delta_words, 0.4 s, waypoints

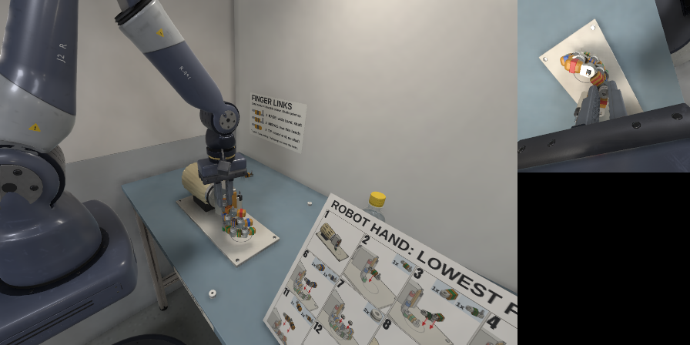R -81 352 518, 1 100 0, -88 1 -47, 15. Base. Camera 500, 1 46 89, 100 -3 0

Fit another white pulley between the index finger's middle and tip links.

R up 7 near 1 tipaway 0 open 12 B500500500
